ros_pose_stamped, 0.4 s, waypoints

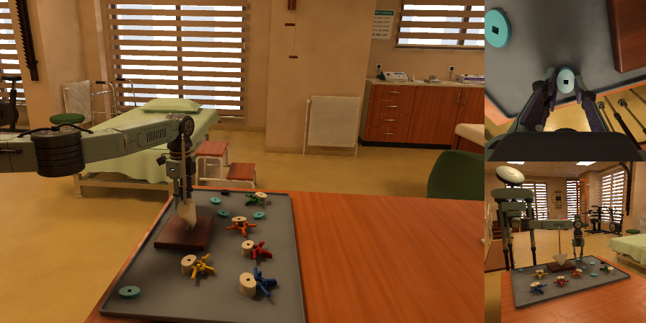R 675 473 31, 0 0 -100, -16 -99 0, 27. Base. Camera 1129 -435 501, -26 91 -32, 96 28 2
pose: {position: {x: 0.6753, y: 0.4727, z: 0.0309}, orientation: {x: -0.997, y: 0.081, z: 0.001, w: 0.001}}
gripper: {position: 0.0271}
base: {forward: 0.0000, left: 0.0000, turn_left: 0.000}

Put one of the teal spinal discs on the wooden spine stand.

pose: {position: {x: 0.6744, y: 0.4632, z: 0.1742}, orientation: {x: -0.950, y: 0.311, z: -0.001, w: -0.002}}
gripper: {position: 0.0257}
